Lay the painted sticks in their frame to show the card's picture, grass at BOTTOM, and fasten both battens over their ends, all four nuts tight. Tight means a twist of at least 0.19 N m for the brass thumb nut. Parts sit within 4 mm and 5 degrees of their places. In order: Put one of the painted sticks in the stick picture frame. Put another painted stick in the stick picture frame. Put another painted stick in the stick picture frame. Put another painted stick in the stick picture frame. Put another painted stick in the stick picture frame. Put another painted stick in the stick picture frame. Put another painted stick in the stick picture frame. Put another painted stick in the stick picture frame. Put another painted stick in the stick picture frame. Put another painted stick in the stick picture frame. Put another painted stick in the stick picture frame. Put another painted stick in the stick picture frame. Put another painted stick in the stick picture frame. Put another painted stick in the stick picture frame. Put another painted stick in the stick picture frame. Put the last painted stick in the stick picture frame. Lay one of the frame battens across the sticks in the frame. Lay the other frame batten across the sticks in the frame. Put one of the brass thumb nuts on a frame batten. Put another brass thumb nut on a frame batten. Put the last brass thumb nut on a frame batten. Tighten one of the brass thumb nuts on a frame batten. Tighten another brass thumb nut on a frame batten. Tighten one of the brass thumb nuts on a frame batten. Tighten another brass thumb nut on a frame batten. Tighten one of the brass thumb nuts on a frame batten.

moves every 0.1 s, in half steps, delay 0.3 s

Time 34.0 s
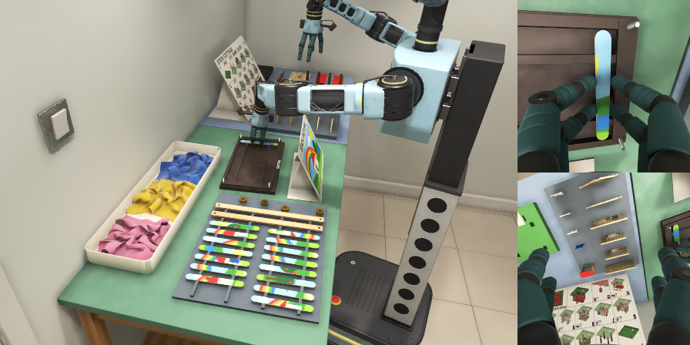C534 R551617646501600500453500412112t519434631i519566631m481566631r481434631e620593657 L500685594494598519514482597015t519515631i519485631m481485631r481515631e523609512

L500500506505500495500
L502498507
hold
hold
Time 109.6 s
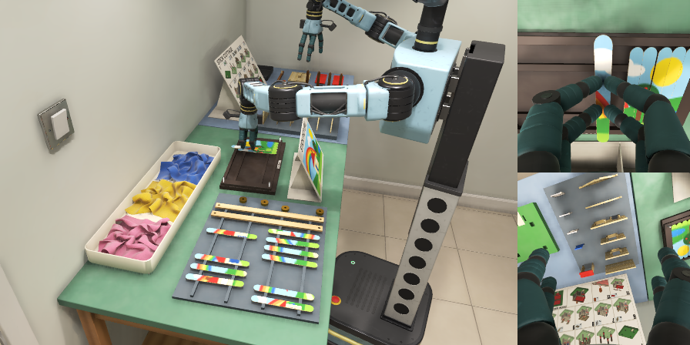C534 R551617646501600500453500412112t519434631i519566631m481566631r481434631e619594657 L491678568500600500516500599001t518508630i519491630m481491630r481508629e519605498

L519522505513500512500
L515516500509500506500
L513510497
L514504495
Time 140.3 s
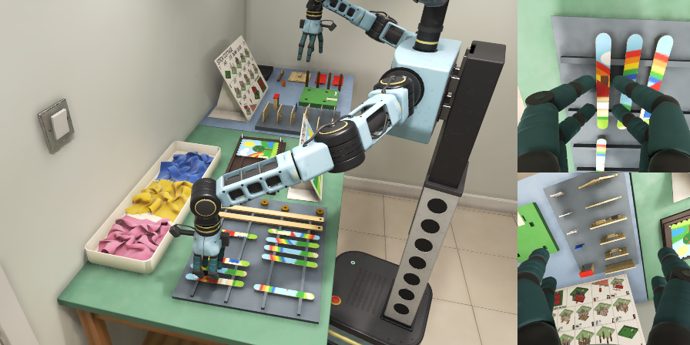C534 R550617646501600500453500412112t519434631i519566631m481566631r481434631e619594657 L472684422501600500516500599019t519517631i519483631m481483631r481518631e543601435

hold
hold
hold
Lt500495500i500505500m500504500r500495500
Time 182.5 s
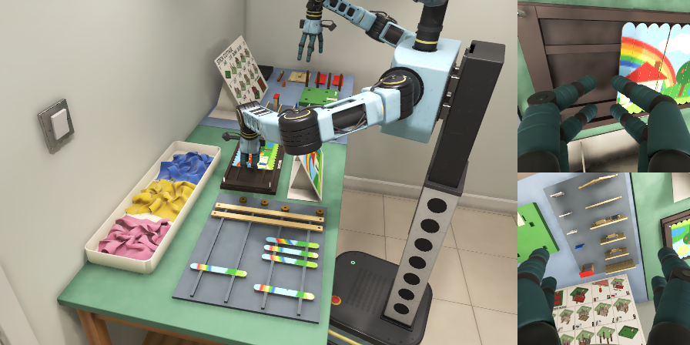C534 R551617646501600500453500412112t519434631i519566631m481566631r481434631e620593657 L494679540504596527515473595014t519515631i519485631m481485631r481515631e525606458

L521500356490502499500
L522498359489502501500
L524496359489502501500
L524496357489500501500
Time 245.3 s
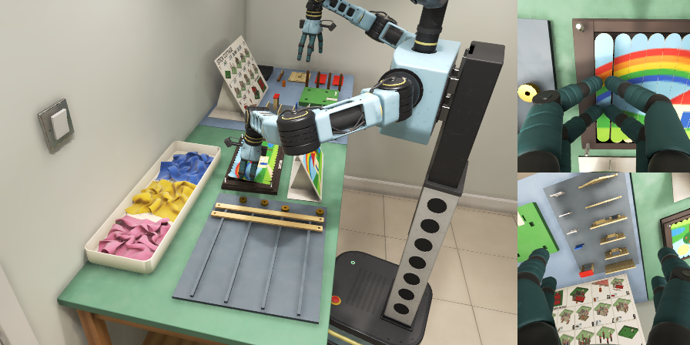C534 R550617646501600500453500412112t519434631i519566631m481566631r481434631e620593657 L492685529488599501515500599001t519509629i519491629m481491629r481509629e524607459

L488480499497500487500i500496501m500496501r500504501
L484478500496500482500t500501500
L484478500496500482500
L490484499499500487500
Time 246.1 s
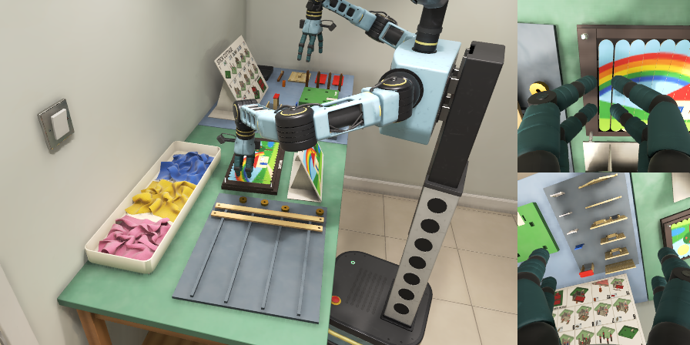C534 R550617646501600500453500412112t519434631i519566631m481566631r481434631e620593656 L489680529500600500515500599014t519515631i519485631m481485631r481515631e523606462

Le496494507
hold
L500498492t500506500i500494500m500495500r500506500
L497496481
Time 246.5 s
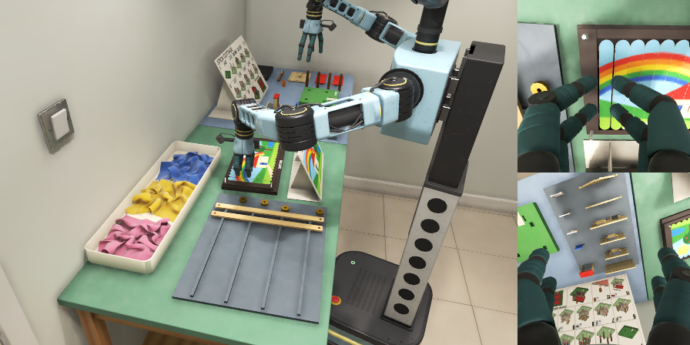C534 R551617646501600500453500412112t519434631i519566631m481566631r481434631e620593657 L489680529501600500515500599014t519515631i519485631m481485631r481515631e523606462

L492492462m500495500r500505500
L484490444500502500500
L474488420
L464488397
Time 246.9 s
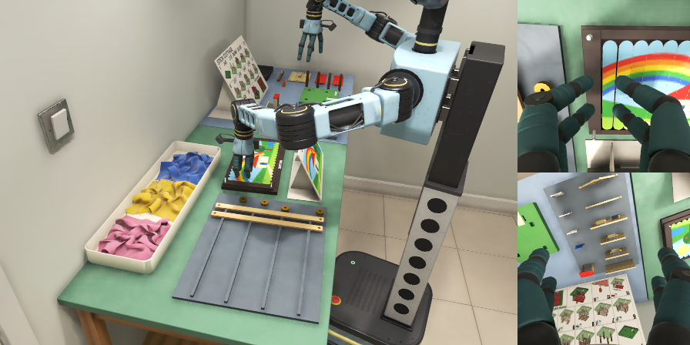C534 R551617646501600500453500412112t519434631i519566631m481566631r481434631e619594656 L488680527501600500515500599023t519520631i519481631m481481631r481520631e523605461

L458490381500502500500
L456496372
L461502377498502501500
L467504394498502501500
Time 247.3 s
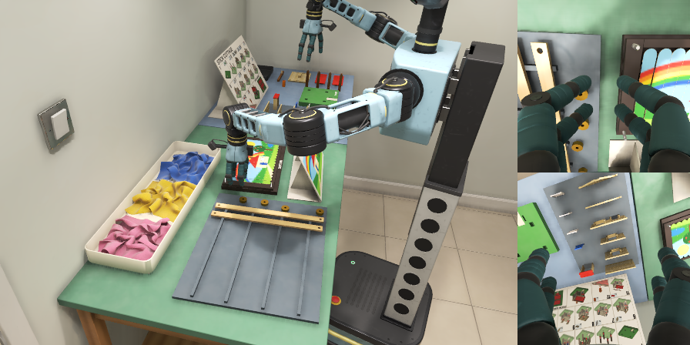C534 R551617646501600500453500412112t519434631i519566631m481566631r481434631e620594656 L483678511501600500516500599026t519521631i519479631m481479631r481521631e527603453

L475504416
L481502441500502500500
L487500463
L495498482
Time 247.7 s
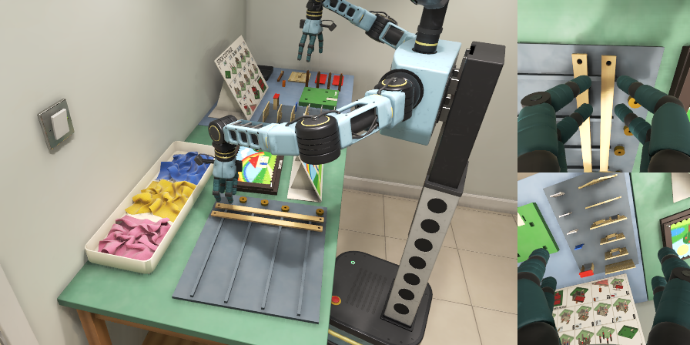C534 R550617646501600500453500412112t519434631i519566631m481566631r481434631e619594656 L476678490501600500517500599026t519521631i519479631m481479631r481521631e533603444

hold
hold
hold
hold
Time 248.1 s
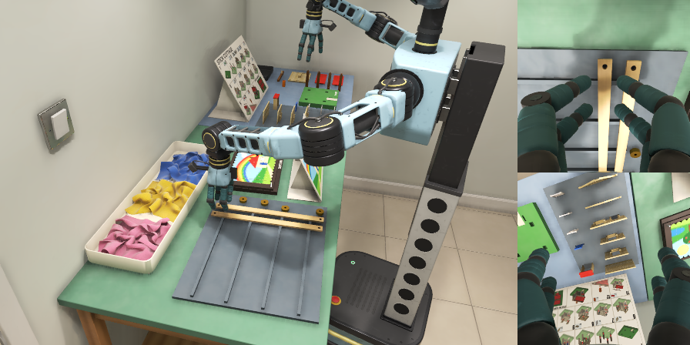C534 R550617646501600500453500412112t519434631i519566631m481566631r481434631e619594656 L473678484501600500518500598026t519521631i519479631m481479631r481521631e535602442

hold
L503498503
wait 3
L506520502
L510540501499502502500
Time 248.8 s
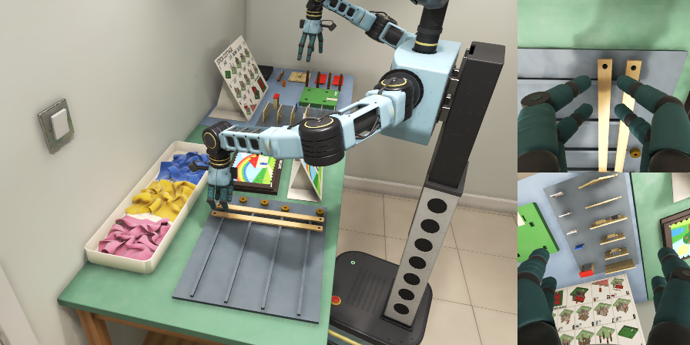C534 R550617646501600500453500412112t519434631i519566631m481566631r481434631e619594656 L474678484501600500518500598026t519521631i519479631m481479631r481521631e535602442

L512550501
L508546500
L506536500500500500500
L504524499
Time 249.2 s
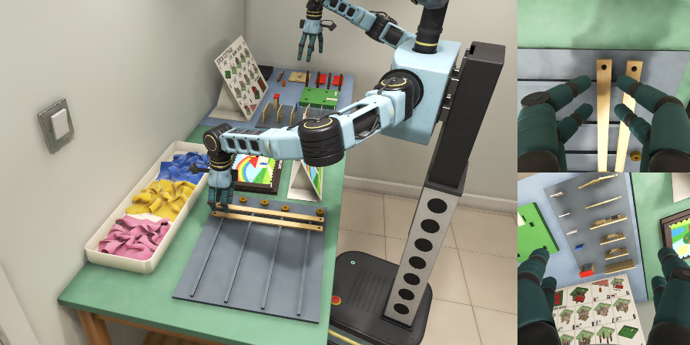C534 R551617646501600500453500412112t519434631i519566631m481566631r481434631e619594656 L474680484501600500518500598026t519521631i519479631m481479631r481521631e535603442

L504512499
Lt500495500i500505500m500506500r500494500
hold
Lt500495500
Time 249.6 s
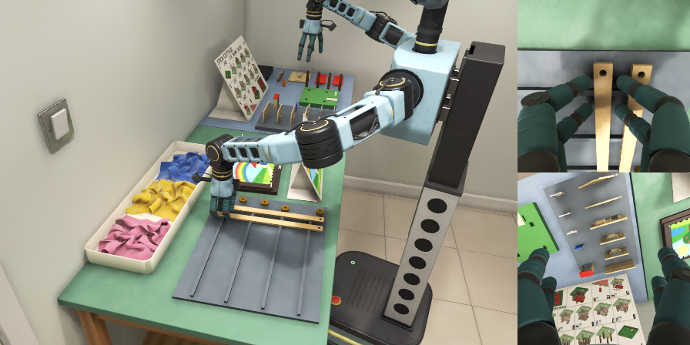C534 R550617646501600500453500412112t519434631i519566631m481566631r481434631e619594656 L475689484501600500519500598026t519521631i519479631m481479631r481521631e534605443

Lt500495500i500505500r500494500
Lt500497499i500504499m500505498r500495498
Lt500492497i500513495m500515494r500486494
Lt500487494i500522490m500524489r500478489
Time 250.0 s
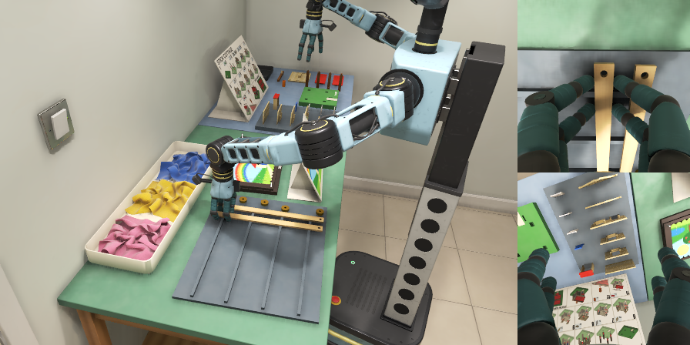C534 R550617646501600500453500412112t519434631i519566631m481566631r481434631e619594656 L475690484501600500519500598018t519517631i519483631m481483632r481517632e534605443

Lt500485493i500524488m500526487r500475488
Lr500476488
L502492501
L500484500
L498478499
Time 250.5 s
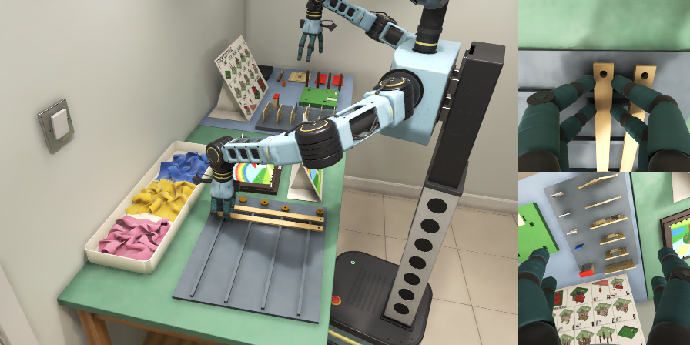C534 R550617646501600500453500412112t519434631i519566631m481566631r481434631e619594656 L475690484501600500519500598014t519515630i519484631m481484631r481515631e534605443

L496476499
L491468502e495488505
L480460505500498500500
L464458511500488500500
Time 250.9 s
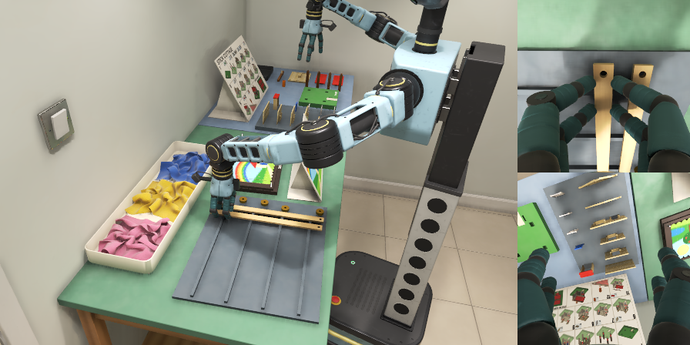C534 R550617646501600500453500412112t519434631i519566631m481566631r481434631e619594656 L475688484500600500519500598014t519515630i519484631m481485631r481515631e534605443

L448464515498474499500
L437472518498456499500
L434478523500442500500
L442484536500436500500
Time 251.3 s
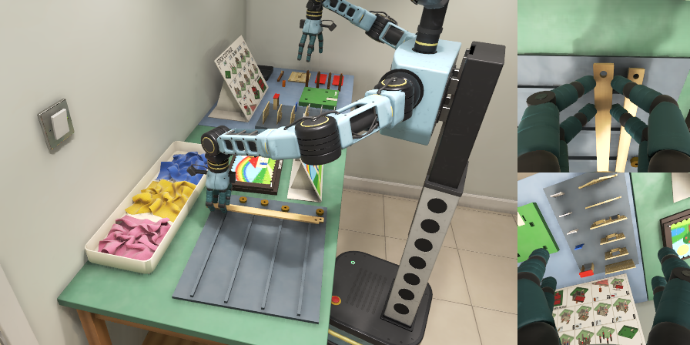C534 R551617646501600500453500412112t519434631i519566631m481566631r481434631e619594656 L471681485501600500516500599014t519515630i519484631m481485631r481515631e533603445

L457488551500434500500
L480494565499434502500
L499496570499432502500
L515500573499432502500
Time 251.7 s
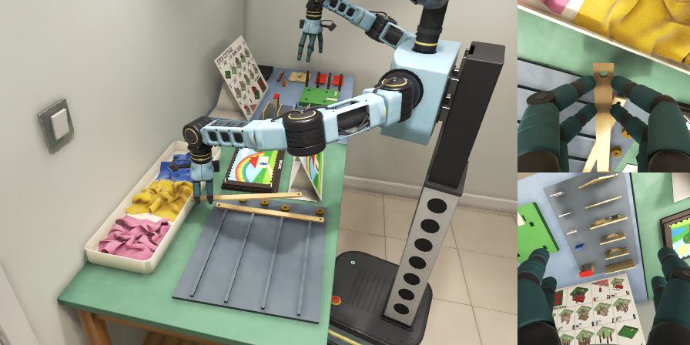C534 R550617646501600500453500412112t519434631i519566631m481566631r481434631e619594656 L459677489502600500484500599014t519515630i519484631m481485631r481515631e526604455

L524500571500434500500
L531502569500434500500
L535502568500434500500e495496519
L538504566502434501500e493496519
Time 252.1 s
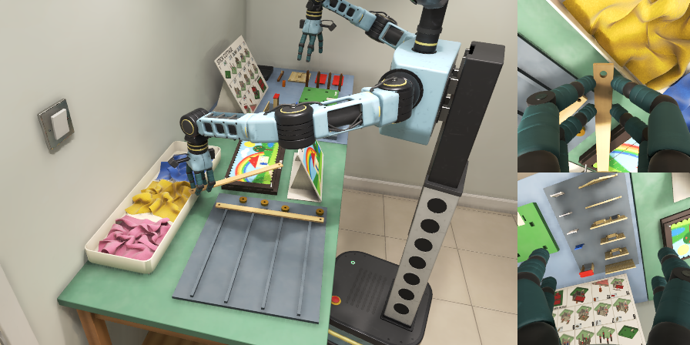C534 R550617646501600500453500412112t519434631i519566631m481566631r481434631e620594656 L457677501501600500445500583014t519515630i519484631m481485631r481515631e522605463

L538504566502434501500
L540504565502436499500
L541502563501442498500
L542502559501458498500
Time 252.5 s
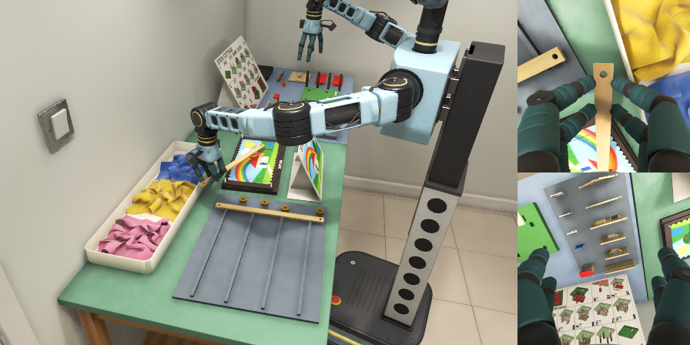C534 R550617646501600500453500412112t519434631i519566631m481566631r481434631e620594656 L463678513501600501416500554014t519515630i519484631m481485631r481515631e521604466

L541500555500474500500
L533500544
L525502532502496501500
L514508516
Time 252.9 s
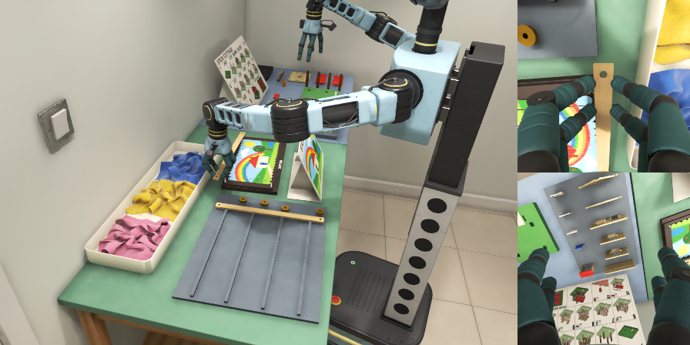C534 R550617646501600500453500412112t519434631i519566631m481566631r481434631e619594656 L470679525500600501402500521014t519515630i519484631m481485631r481515631e520604470

L507512506
hold
L502504499
hold
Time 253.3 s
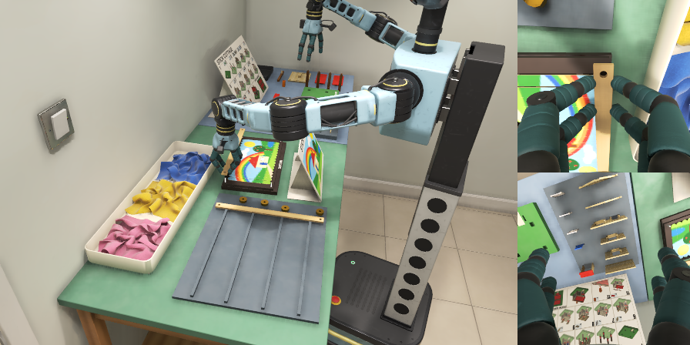C534 R551617646501600500453500412112t519434631i519566631m481566631r481434631e619594656 L474679532500600502401500515014t519515630i519484631m481485631r481515631e520605472

hold
hold
hold
hold
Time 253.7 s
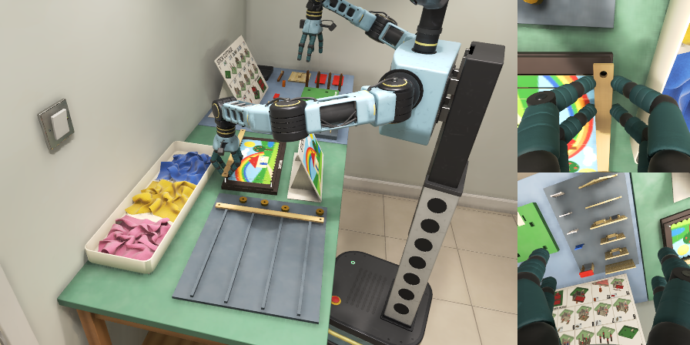C534 R551617646501600500453500412112t519434631i519566631m481566631r481434631e619594656 L474681532500600502401500515014t519515630i519484631m481485631r481515631e520605472

L501498498
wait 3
L502502499501498498500
L504506501
L502508501t500487495i500524488
L502508501
L502508499
L502508499
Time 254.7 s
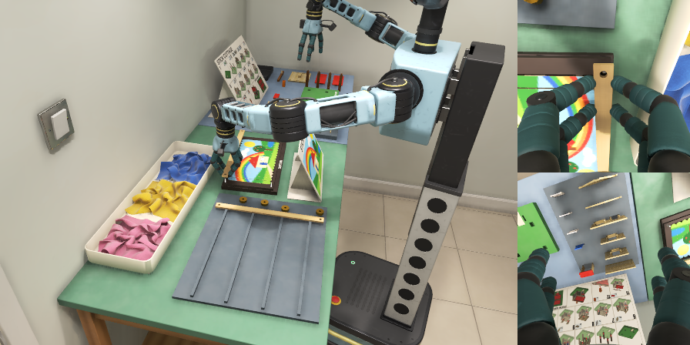C534 R551617646501600500453500412112t519434631i519566631m481566631r481434631e619594656 L474681532501600502401501514014t519515630i519484631m481485631r481515631e520606472

L502510499
L501510498
hold
hold
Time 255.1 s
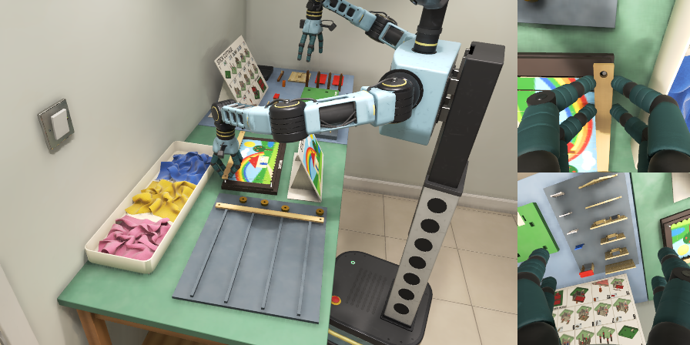C534 R551617646501600500453500412112t519434631i519566631m481566631r481434631e619594656 L474683532501600502401501514014t519515630i519485631m481485631r481515631e520607473

L503500497
hold
hold
L502500499
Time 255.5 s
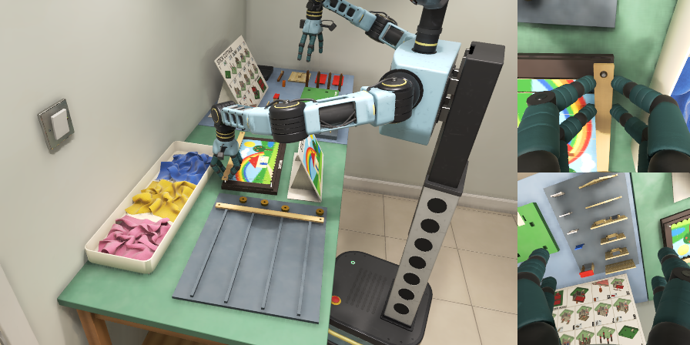C534 R551617646501600500453500412112t519434631i519566631m481566631r481434631e620594656 L474684532501600502401501514014t519515630i519485631m481485631r481515631e520607473

L502502501
L502504501
L502504501
L502504501
hold
L504500499
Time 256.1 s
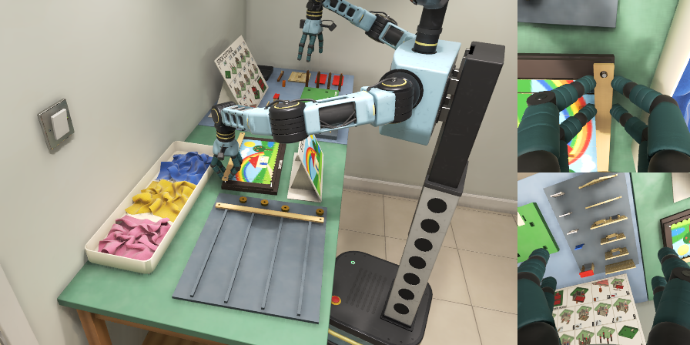C534 R551617646501600500453500412112t519434631i519566631m481566631r481434631e619594656 L474685532501600502401501514014t519515630i519485630m481485631r481515631e520607474

hold
L502500499
hold
hold
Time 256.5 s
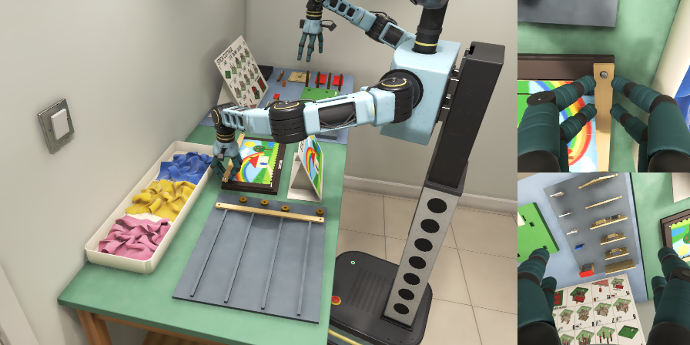C534 R550617646501600500453500412112t519434631i519566631m481566631r481434631e619594656 L474686532501600502401501514014t519515630i519485630m481485631r481515631e520608474

Lt500490496i500518492m500519492r500481492
Lt500497499i500506498m500507498r500494498
Lt500501500i500499500m500499500r500501500
Lt500503500i500497500m500497500r500503500
Lt500503500i500496500m500496500r500503500
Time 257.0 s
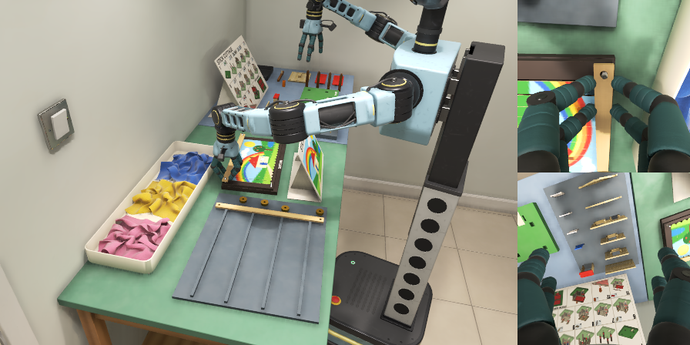C534 R551617646501600500453500412112t519434631i519566631m481566631r481434631e619594656 L474686532501600502401501514014t519515630i519485630m481485631r481515631e520608474

hold
Li500499500r500503500
Lt500501500i500499500
Lt500502500
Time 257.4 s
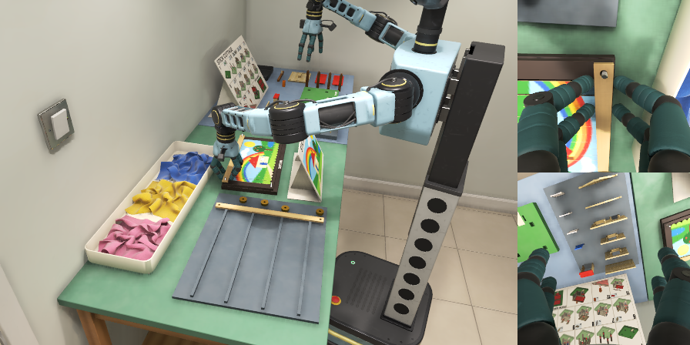C534 R551617646501600500453500412112t519434631i519566631m481566631r481434631e619594656 L474686532501600502401501514021t519518631i519481631m481481631r481518631e520608474

L502492499
L502482499m500499500
L503476497
L503474490500504500500
L502472478500526500500
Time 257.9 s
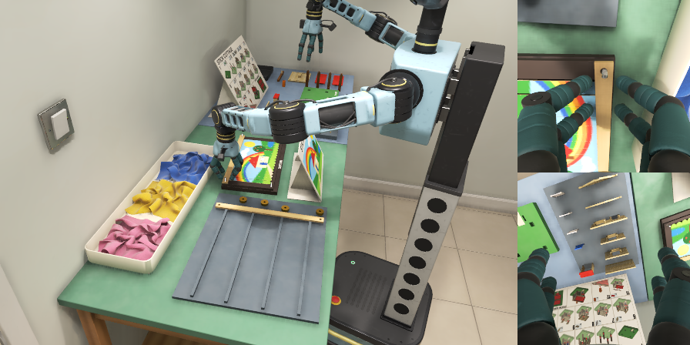C534 R550617646501600500453500412112t519434631i519566631m481566631r481434631e619594656 L474685532501600502401501514025t519521631i519480631m481480631r481521631e520608474

L504470462500552500500
L504474439500576500500
L507480423500588500500
L506488410498594499500
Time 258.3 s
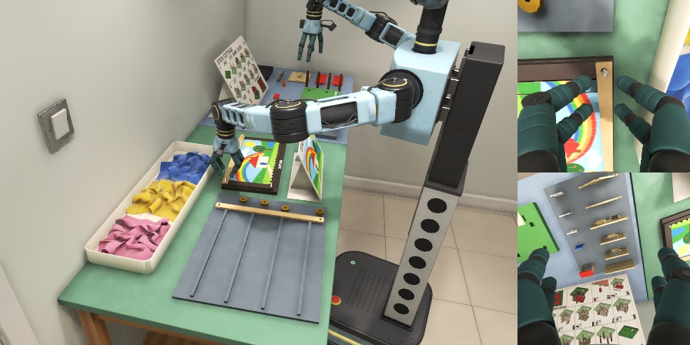C534 R551617646501600500453500412112t519434631i519566631m481566631r481434631e619594656 L474681529501600502403501524025t519521631i519480631m481479631r481521631e520606471

L505494406498596499500e524488442
L504502404498596501500e528488441
L505506406499596502500
L505506414500598500500
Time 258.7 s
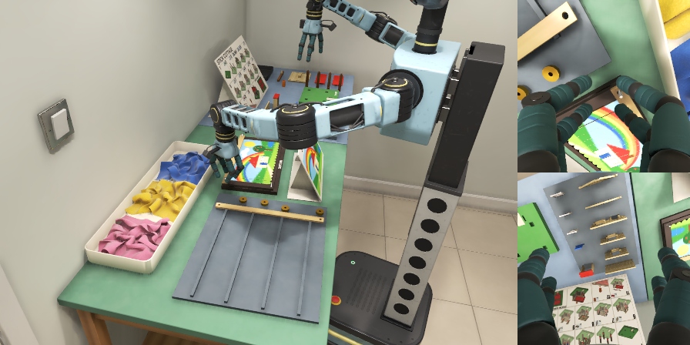C534 R551617646501600500453500412112t519434631i519566631m481566631r481434631e619594656 L475677516502600501430500571025t519521631i519480631m481479631r481521631e523604461

L504504426500594500500
L503502445500580500500
L504500462499560502500
L503500480499534502500
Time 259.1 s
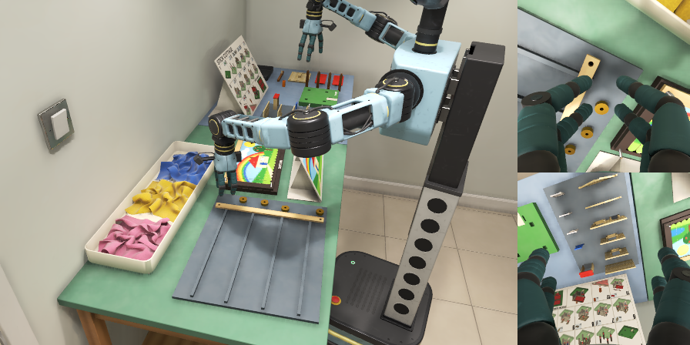C534 R551617646501600500453500412112t519434631i519566631m481566631r481434631e619594656 L475678499501600500483500599025t519521631i519480631m481479631r481521631e529602450

hold
hold
hold
L506516502498504499500
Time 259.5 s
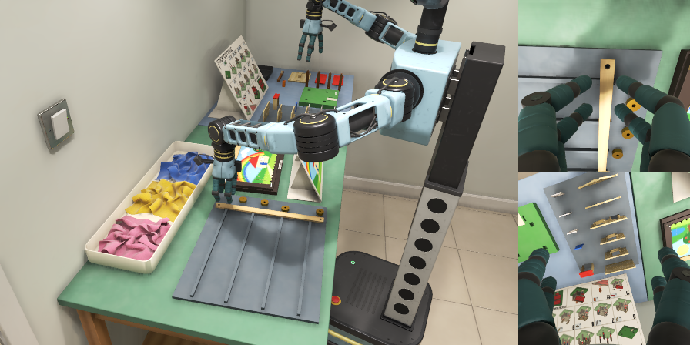C534 R550617646501600500453500412112t519434631i519566631m481566631r481434631e619594656 L476679493500600500516500599025t519521631i519480631m481479631r481521631e533602445

L509536505
L509548505500504500500
L507546504
L505534504
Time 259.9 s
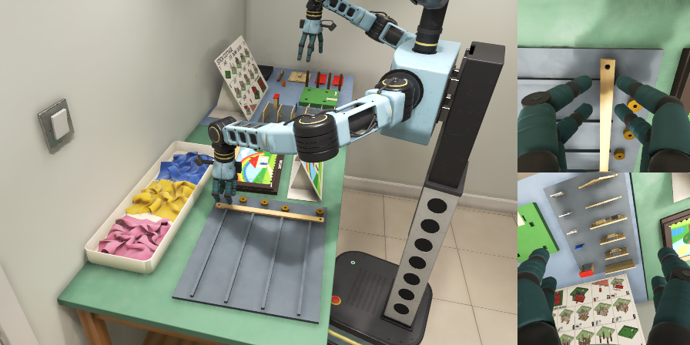C534 R550617646501600500453500412112t519434631i519566631m481566631r481434631e619594656 L476681493501600499519501598025t519521631i519480631m481479631r481521631e532602445

L503522503
L502512501
Lt500496501i500504501m500506500r500494500
hold
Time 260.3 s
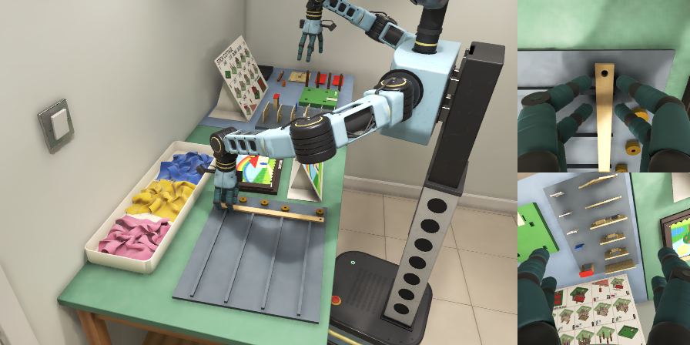C534 R550617646501600500453500412112t519434631i519566631m481566631r481434631e619594656 L477688494501600499520500598025t519521631i519480631m481479631r481521631e531605447

Lt500496500i500504500
Lt500494500i500506500m500506500r500494500
Lt500494499i500501499m500501499r500499499
Lt500497499i500506498m500507498r500493498
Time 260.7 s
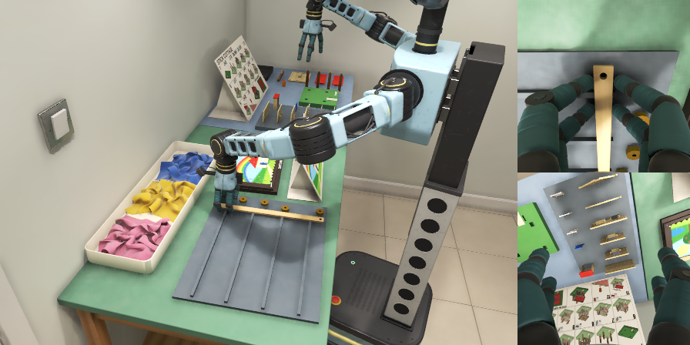C534 R550617646501600500453500412112t519434631i519566631m481566631r481434631e619594656 L477690494501600499520500598019t519518631i519482632m481483632r481517632e531605447

Lt500492496i500516493m500516493r500484493
Lt500487493i500525488m500525488r500476488
Lt500485493i500526488m500526487r500474487
hold
hold
